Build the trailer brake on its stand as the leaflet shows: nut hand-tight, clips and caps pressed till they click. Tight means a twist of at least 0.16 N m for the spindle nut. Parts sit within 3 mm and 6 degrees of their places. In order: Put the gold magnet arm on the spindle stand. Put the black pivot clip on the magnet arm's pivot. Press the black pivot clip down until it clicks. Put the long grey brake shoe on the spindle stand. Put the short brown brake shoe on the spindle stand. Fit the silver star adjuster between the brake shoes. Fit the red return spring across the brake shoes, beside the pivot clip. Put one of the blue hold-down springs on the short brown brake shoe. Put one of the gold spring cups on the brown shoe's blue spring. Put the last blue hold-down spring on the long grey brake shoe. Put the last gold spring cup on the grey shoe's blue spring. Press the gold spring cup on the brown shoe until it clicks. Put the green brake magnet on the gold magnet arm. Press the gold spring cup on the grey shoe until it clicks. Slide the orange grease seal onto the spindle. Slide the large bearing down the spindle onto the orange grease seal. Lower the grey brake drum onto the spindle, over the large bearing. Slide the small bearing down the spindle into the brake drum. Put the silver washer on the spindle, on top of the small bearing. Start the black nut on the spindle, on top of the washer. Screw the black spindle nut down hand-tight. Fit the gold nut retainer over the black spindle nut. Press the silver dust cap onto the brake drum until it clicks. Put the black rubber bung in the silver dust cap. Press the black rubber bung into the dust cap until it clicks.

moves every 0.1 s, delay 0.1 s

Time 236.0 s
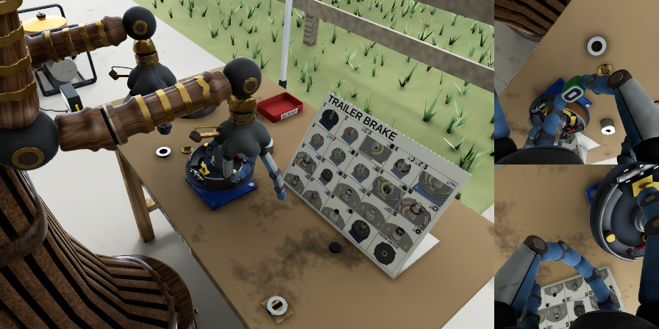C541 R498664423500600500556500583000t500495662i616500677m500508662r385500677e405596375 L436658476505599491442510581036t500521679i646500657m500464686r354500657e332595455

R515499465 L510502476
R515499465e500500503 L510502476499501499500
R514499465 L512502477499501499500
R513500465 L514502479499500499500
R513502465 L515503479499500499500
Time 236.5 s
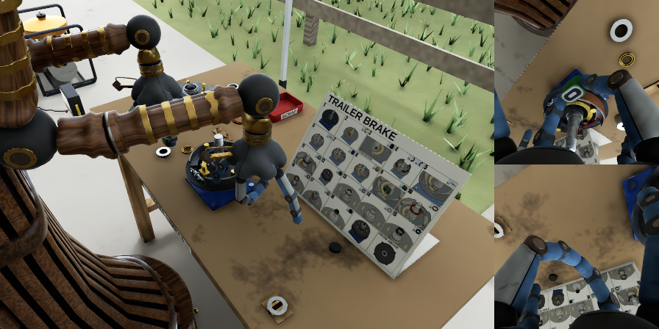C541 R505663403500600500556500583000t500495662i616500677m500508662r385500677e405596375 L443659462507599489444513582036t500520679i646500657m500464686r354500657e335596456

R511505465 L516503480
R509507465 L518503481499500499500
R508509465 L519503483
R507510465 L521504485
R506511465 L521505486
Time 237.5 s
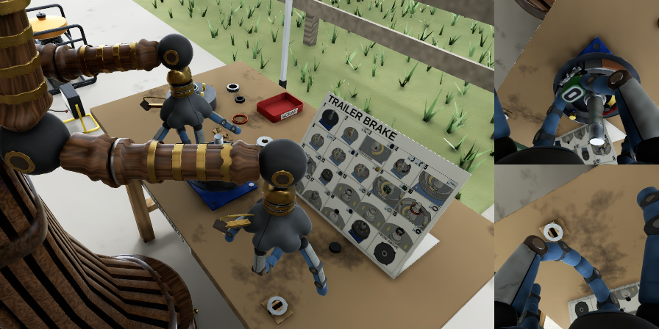C541 R514672364500600500556500583000t500495662i616500677m500508662r385500677e410597374 L464665447507599488443514581036t500520679i646500657m500464686r354500657e354599462

R504508475 L508507501
R503506481 L505505502
R502504488 L502504502
R500502494
L499501500
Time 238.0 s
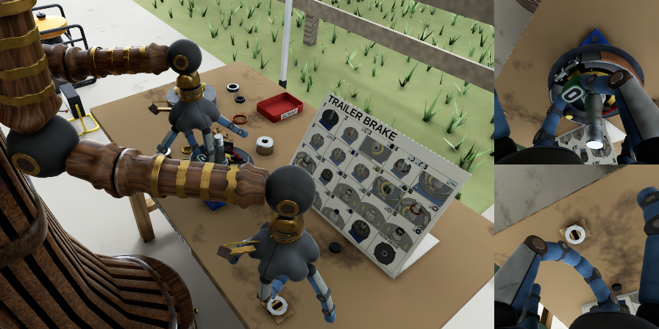C541 R516675353500600500556500583000t500495662i616500677m500508662r385500677e414598373 L468668448508599488444514581036t500521679i646500657m500464686r354500657e359599464

hold
hold
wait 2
R499500501
hold
hold
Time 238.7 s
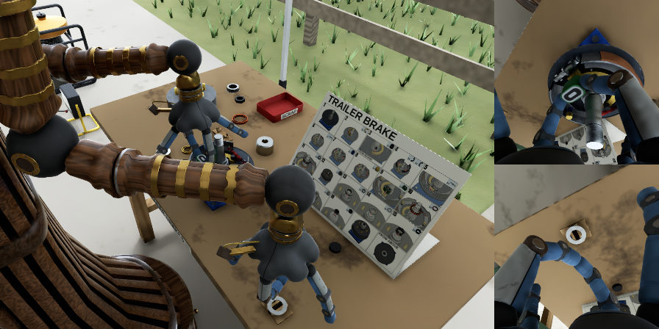C541 R516675353500600500556500583000t500495662i616500677m500508662r385500677e414598373 L468668448508599488444514581036t500520679i646500657m500464686r354500657e359599464

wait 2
L499501500
L499502500
L499503500
L499503500
L499503500
L499504500
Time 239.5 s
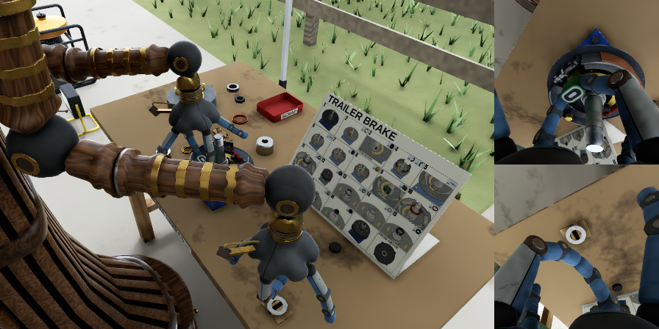C541 R516675353500600500556500583000t500495662i616500677m500508662r385500677e414598373 L468669448508599488444514581036t500520679i646500657m500464686r354500657e359599464

L499504500
L499503500
L499503500
L499503500
L499503500
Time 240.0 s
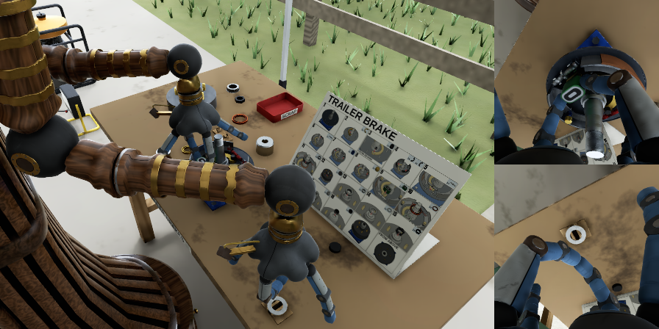C541 R516675353500600500556500583000t500495662i616500677m500508662r385500677e414598373 L468670448508599488444514581036t500520679i646500657m500464686r354500657e359599464

L499503500
L499503500
L499502500
L499502500
L499503500
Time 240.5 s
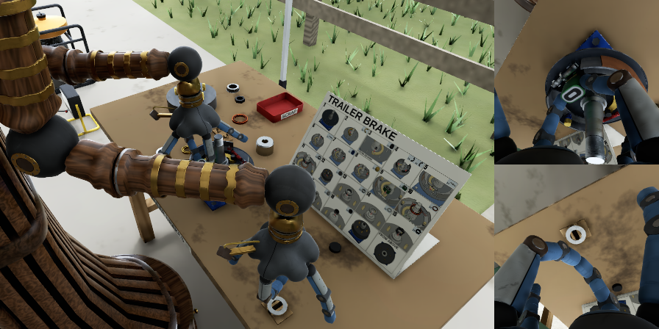C541 R516675353500600500556500583000t500495662i616500677m500508662r385500677e414598373 L468672448508599488444514581036t500520679i646500657m500464686r354500657e359599464

L499504500
hold
hold
hold
L500501499
L500501498
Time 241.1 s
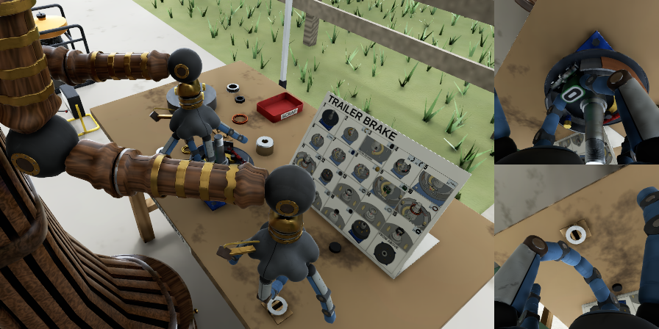C541 R516675353500600500556500583000t500495662i616500677m500508662r385500677e414598373 L468673448508599488444514581036t500520679i646500657m500464686r354500657e359599464

hold
Lt500503500
Lt500504500
Lt500505500
Lt500501500m500510497
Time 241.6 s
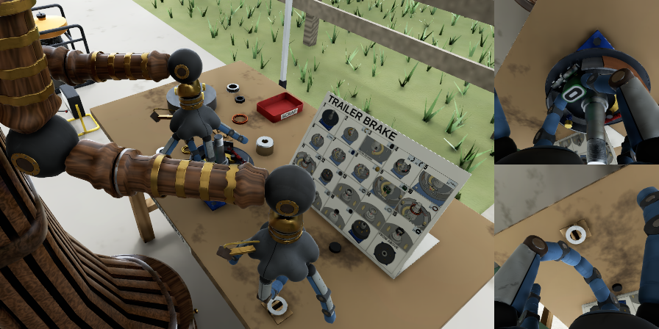C541 R516675353500600500556500583000t500495662i616500677m500508662r385500677e414598373 L468673447508599488444514581038t500524679i646500657m500467686r354500657e359599464

Lt500497500
Lt500493499m500508498
Lt500503500m500494500
Lt500508498m500494500
Lt500507497m500494500
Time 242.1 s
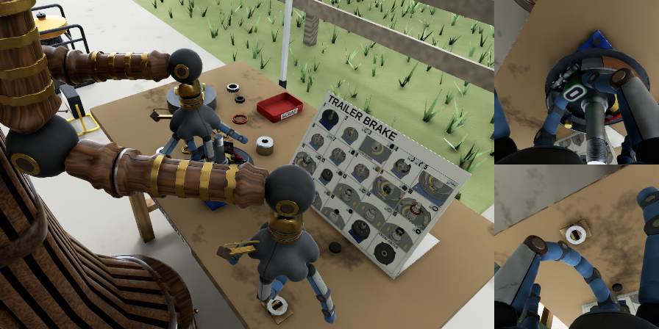C541 R516675353500600500556500583000t500495662i616500677m500508662r385500677e414598373 L468673447508599488444514581038t500525680i646500657m500467686r354500657e359599464

Lt500507497m500494500
Lt500502500m500494499
Lt500499502m500494499
Lt500497502m500494499
Lt500497501m500494499
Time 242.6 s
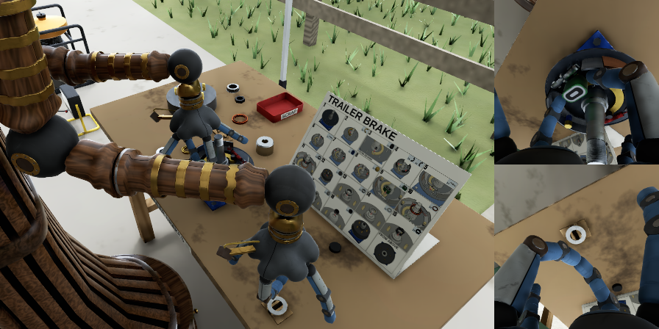C541 R516675353500600500556500583000t500495662i616500677m500508662r385500677e414598373 L468673447508599488444514581055t500533678i646500657m500458685r354500657e359599464

Lt500496501m500494499
Lt500496502m500495499
Lm500498498
Lt500500501m500501498
Lt500503500m500503498
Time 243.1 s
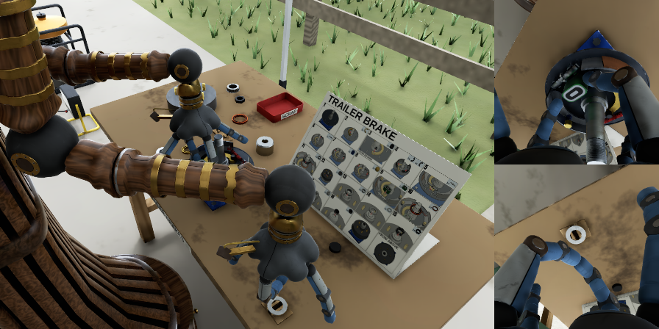C541 R516675353500600500556500583000t500495662i616500677m500508662r385500677e414598373 L468673448508599488444514581056t500527680i646500657m500451683r354500657e359599464

Lt500506499m500504498
L500500500t500508498m500503498
L500498500t500508498
L501498499t500503499
L501500498t500497501
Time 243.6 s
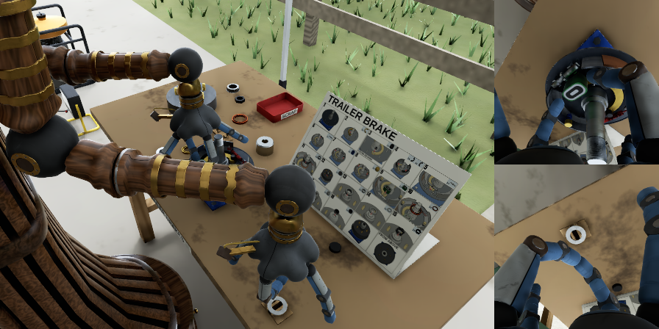C541 R516675353500600500556500583000t500495662i616500677m500508662r385500677e414598373 L468672447508599488444514581060t500535677i646500657m500456680r354500657e359599464

L500501498t500495501m500500499
L500501498t500496501
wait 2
Lt500498500
Lt500497500
hold
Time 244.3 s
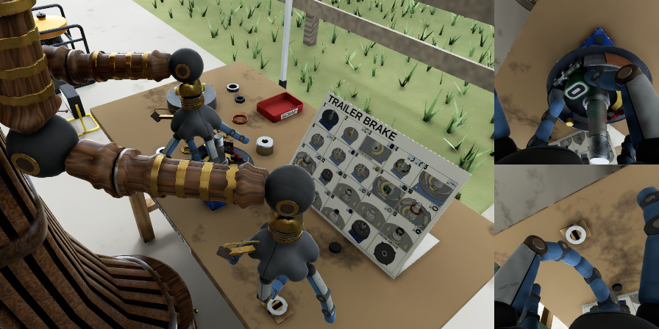C541 R516675353500600500556500583000t500495662i616500677m500508662r385500677e414598373 L469672447508599488444514581054t500530679i646500657m500456679r354500657e360599464

L500500499
L500500498t500499499
L500500498t500500499
L500500498t500501498
Lt500502499
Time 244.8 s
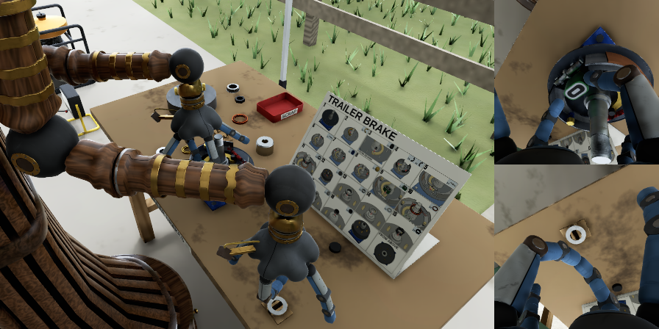C541 R516675353500600500556500583000t500495662i616500677m500508662r385500677e414598373 L469672446508599488443514581054t500529679i646500657m500456679r354500657e360599464

Lt500502499
Lt500501501
Lt500499501
L499500500
L498496501
L497490502t500499500
L494481503501499501500
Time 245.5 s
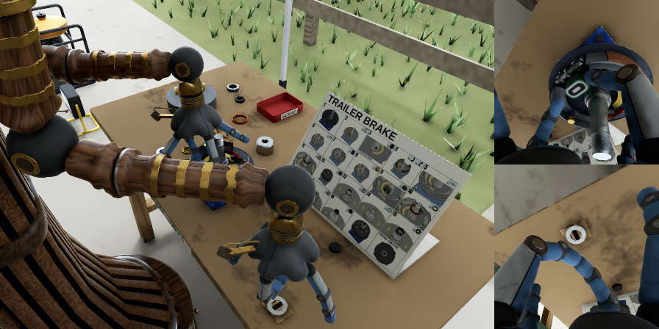C541 R516675353500600500556500583000t500495662i616500677m500508662r385500677e414598373 L469670446508599488444514581055t500530679i646500657m500456679r354500657e360599464

L490475505502497502500
L486470509503494503500
L482469514505491504500
L482473521506488505500
L486480526505486505500
